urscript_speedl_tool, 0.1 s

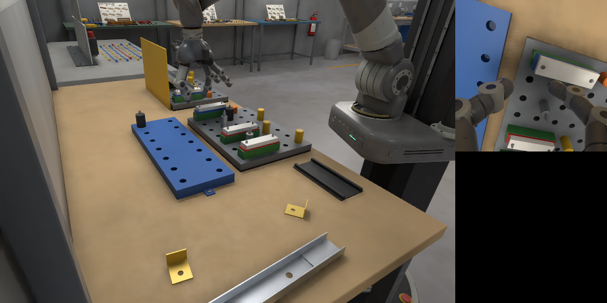R -96 293 923, 3 100 4, 71 -5 71, 43, tips 0 -34 175, 30 125 157, 0 32 178, -30 124 157. Base. Camera 1282, 1 48 87, 100 -3 0

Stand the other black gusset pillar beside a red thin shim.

speedl(in_tool([0.122, -0.218, -0.013, 0.00, 0.00, 0.00]), a=5)
rq_move(182)
set_thumb([0.000, 0.000, 0.000])
set_index([0.000, 0.000, 0.000])
set_middle([0.000, 0.000, 0.000])
set_ring([0.000, 0.000, 0.000])
set_base([0.000, 0.000, 0.00])
